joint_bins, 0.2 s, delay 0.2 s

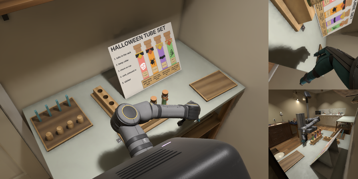R joints -2 76 -73 115 -46 -44 58, 306 -435 35, -25 -47 -85, 89 -46 0, 56, tips 12 -6 104, 13 88 104, 5 36 63. Torso joints 597. Base. Camera -71 211 960, 55 -39 -74, -57 -82 0

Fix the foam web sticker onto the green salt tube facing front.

128 128 128 128 128 129 128 178 128 128 128 127 128 128 128 128 128 128 128 128 128
